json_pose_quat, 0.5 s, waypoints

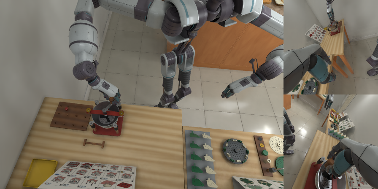R 154 -648 227, 4 -6 -100, 72 69 -1, 22, tips 21 35 153, 34 79 154, 8 77 155. L 414 24 225, -2 -2 -100, 2 100 -2, 23, tips 21 -28 153, 22 -88 154, 9 -54 93. Base. Camera 646 -708 1113, -44 23 -87, 42 91 3
{"right": {"position": [0.154, -0.648, 0.227], "rotation": [0.031, 0.392, 0.919, -0.020], "gripper": 0.022, "thumb": [0.021, 0.035, 0.153], "index": [0.034, 0.079, 0.154], "middle": [0.008, 0.077, 0.155]}, "left": {"position": [0.414, 0.024, 0.225], "rotation": [0.012, -0.010, -1.000, 0.009], "gripper": 0.023, "thumb": [0.021, -0.028, 0.153], "index": [0.022, -0.088, 0.154], "middle": [0.009, -0.054, 0.093]}, "base": [0.000, 0.000, 0.000]}

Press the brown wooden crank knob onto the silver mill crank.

{"right": {"position": [0.158, -0.650, 0.236], "rotation": [0.019, 0.393, 0.919, 0.005], "gripper": 0.007, "thumb": [0.021, 0.049, 0.150], "index": [0.033, 0.073, 0.153], "middle": [0.008, 0.069, 0.152]}, "left": {"position": [0.414, 0.023, 0.225], "index": [0.022, -0.089, 0.154]}}
